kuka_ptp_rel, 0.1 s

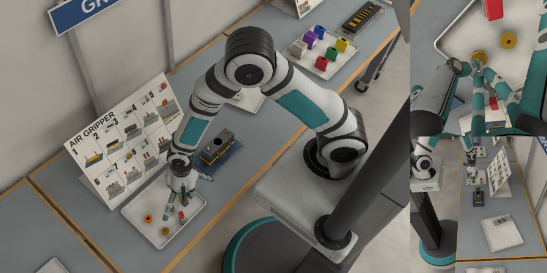R joints -38 40 122 0 18 42, 393 259 55, 0 0 -100, 100 -8 0, 8, tips 0 -11 147, 107 -35 135, 8 11 147, -7 10 147, -103 -33 137. Torso joints 830. Base. Camera -55 656 1217, 38 -44 -81, -74 -67 1

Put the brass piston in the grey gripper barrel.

PTP_REL {A1 0.14, A2 -0.75, A3 0.39, A4 0.00, A5 0.36, A6 -0.14}
GRIP(0.0)
SET_thumb({thumb_x 0.0, thumb_y -0.9, thumb_z 0.4})
SET_index({index_x -1.2, index_y 0.6, index_z 0.8})
SET_little({little_x 1.5, little_y 0.0, little_z 0.7})
